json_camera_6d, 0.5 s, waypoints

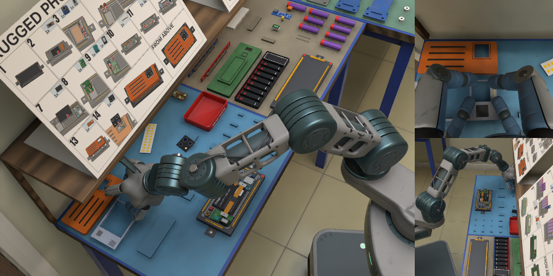R -196 130 1182, -49 21 84, 86 -4 51, 42, tips 0 -28 153, 22 0 152, 0 34 156, -35 0 156. Base. Camera 1061, -8 -58 -81
{"arm": {"position": [-0.196, 0.130, 1.182], "rotation": [-0.142, -0.977, 0.157, 0.857, -0.042, 0.513], "gripper": 0.042, "thumb": [0.000, -0.028, 0.153], "index": [0.022, 0.000, 0.152], "middle": [0.000, 0.034, 0.156], "ring": [-0.035, 0.000, 0.156]}, "base": [0.000, 0.000, 0.000]}

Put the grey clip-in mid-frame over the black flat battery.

{"arm": {"position": [-0.197, 0.116, 1.161], "rotation": [-0.142, -0.977, 0.157, 0.857, -0.042, 0.513], "gripper": 0.027, "thumb": [0.000, -0.028, 0.154], "index": [0.022, 0.000, 0.152], "middle": [0.000, 0.020, 0.151], "ring": [-0.021, 0.000, 0.152]}, "base": [0.000, 0.000, 0.000]}
